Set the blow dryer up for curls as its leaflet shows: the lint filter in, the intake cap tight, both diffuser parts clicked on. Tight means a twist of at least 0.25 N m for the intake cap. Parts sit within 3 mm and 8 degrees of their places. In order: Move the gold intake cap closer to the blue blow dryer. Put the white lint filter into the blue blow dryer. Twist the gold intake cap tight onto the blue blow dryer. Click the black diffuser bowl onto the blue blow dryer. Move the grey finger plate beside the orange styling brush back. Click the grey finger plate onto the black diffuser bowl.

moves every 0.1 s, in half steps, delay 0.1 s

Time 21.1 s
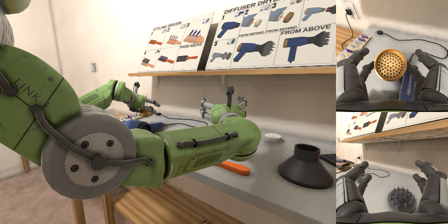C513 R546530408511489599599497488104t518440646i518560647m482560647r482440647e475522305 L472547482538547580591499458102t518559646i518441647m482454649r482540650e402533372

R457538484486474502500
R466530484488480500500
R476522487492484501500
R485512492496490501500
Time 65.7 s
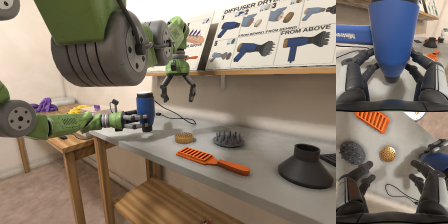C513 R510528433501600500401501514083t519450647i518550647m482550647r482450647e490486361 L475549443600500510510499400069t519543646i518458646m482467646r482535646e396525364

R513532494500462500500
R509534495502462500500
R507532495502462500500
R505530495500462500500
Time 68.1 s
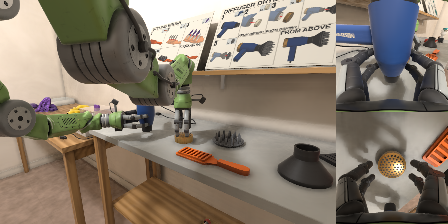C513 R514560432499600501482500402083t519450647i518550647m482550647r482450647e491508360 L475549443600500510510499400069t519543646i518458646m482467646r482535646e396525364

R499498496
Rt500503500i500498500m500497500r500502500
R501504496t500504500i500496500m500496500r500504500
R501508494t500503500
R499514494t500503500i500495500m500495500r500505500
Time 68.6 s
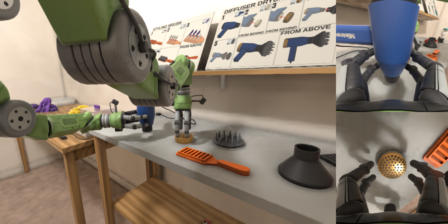C513 R514561432499600501483501402080t518453647i518548647m482548647r482451647e491508359 L475549443600500510510499400069t519543646i518458646m482467646r482535646e396525364

R499518494t500511500i500483499m500483499r500516499
R499520496t500499500i500498500m500498500r500502500
R499520496t500497500i500505500m500505500r500496500
R499520496t500494500i500508500m500509500r500492500
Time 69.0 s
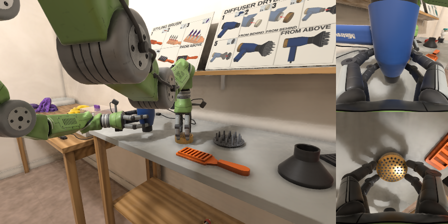C513 R514564432499600501483501402063t518459647i518539647m482538646r482461647e491510359 L475549443600500510510499400069t519543646i518458646m482467646r482535646e396525364

R502514498t500498500i500505500m500505500
Ri500502500m500502500r500499500
hold
hold
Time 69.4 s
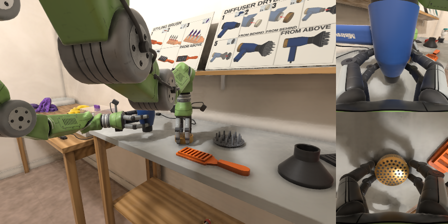C513 R515568432499600501483500402077t518454647i518546647m482546647r482453647e491510359 L475550443600500510510499400069t519543646i518458646m482467646r482535646e396525364

hold
Rt500505500i500495500m500494500r500505500
Rt500511500i500489500m500489500r500511500
Rt500512500i500488500m500488500r500512500
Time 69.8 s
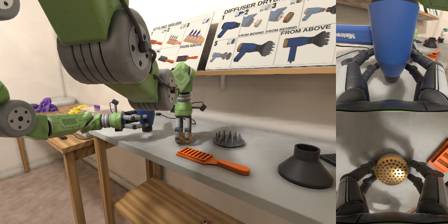C513 R515567432499600501483501402071t518457647i518544647m482544647r482456647e491510359 L475549443600500510510499400069t519543646i518458646m482467646r482535646e396525364

Rt500500499i500499500m500499500r500501500
Rt500510498i500484497m500483497r500516497
Rt500521495i500468492m500467492r500532492
Rt500530492i500458486m500457486r500542486
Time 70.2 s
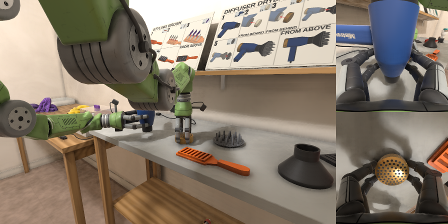C513 R515567432499600501483501402063t519461646i518540647m482540647r482460647e491510359 L475549443600500510510499400069t519543646i518458646m482467646r482535646e396525364

Rm500459486
Ri500460487
Rt499528492
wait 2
R497482496500496500500
R497464496500492500500
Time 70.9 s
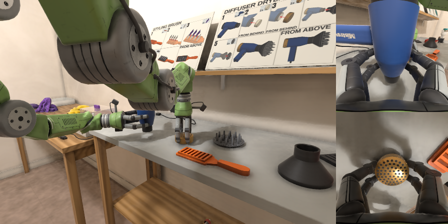C513 R515567432499600501483501402060t519462646i518538646m482538646r482462646e491510359 L475549443600500510510499400069t519543646i518458646m482467646r482535646e396525364

R495444497500488500500
R495430497500484500500
R494420499500480500500
R494416499500478500500
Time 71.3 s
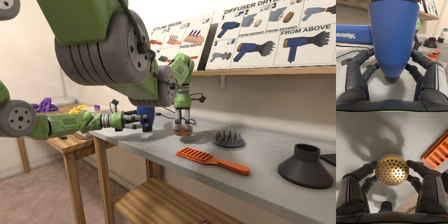C513 R514557432499600501491501400060t519462646i518538646m482538646r482462646e491508359 L475549443600500510510499400069t519543646i518458646m482467646r482535646e396525364

R492414501500478500500
R490414503498478500500
R484418504498478500500
R478422501500478500500e493440511 Li501541488m501540484e500502502
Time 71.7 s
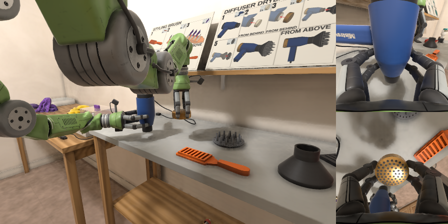C513 R513542432500600502505502400060t519462646i518538646m482538646r482462646e491500361 L475549443600500510510499400069t519543646i518458646m482467646r482535646e396525364

R470424502500478500500
R462424503498478502500
R452430506498478502500
R447436511500476500500
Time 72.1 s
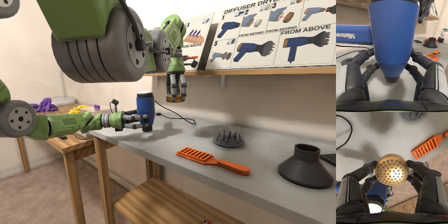C513 R506524434499600501523501403060t519462646i518538646m482538646r482462646e488487363 L475549443600500510510499400069t519543646i518458646m482467646r482535646e396525364

R437452513500474500500
R431466513500474500500
R427478516500476500500
R428486520500478500500
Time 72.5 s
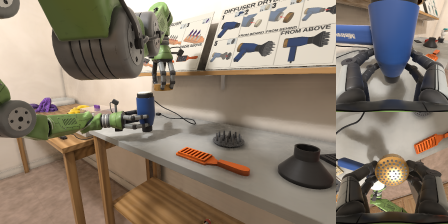C513 R494513437499600501541501409060t519462646i518538646m482538646r482462646e483479365 L475549443600500510510499400069t519543646i518458646m482467646r482535646e396525364

R434496519500482502500
R442502516500484502500
R453504512500488502500
R467504507502492500500
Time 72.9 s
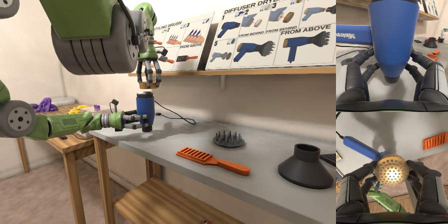C513 R481512441499600500552500414060t519462646i518538646m482538646r482462646e476477369 L474549443600500510510499400069t519543646i518458646m482467646r482535646e396525364

R484502500
R494502497
R499498496
hold
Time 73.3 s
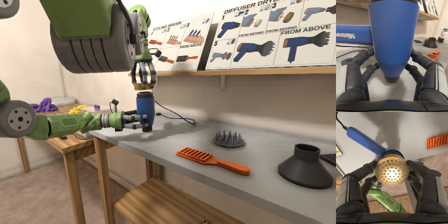C513 R475513443499600500556501417060t519462646i518538646m482538646r482462646e474478370 L475549443600500510510499400069t519543646i518458646m482467646r482535646e396525364

hold
R503502495
R506508497
R504512497
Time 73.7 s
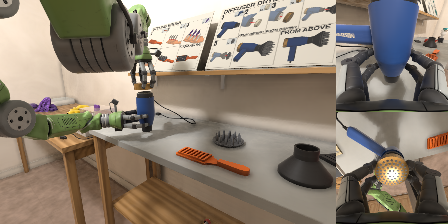C513 R475514443499600500556501417060t519462646i518538646m482538646r482462646e474478370 L475549443600500510510499400069t519543646i518458646m482467646r482535646e396525364

R502512498e502502500 Le500502502
R501510496e502500498
R501508496e502502500
R499506496e500504502
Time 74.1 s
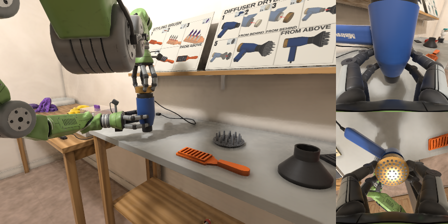C513 R476517443499600500556501417060t519462646i518538646m482538646r482462646e474479370 L475550443600500510510499400069t519543646i518458646m482467646r482535646e396526364

R499506496e500500502
R499506496e500500502
R501504496i501460487m501459487r501541487
R501504496i501460487m501459486r501541486
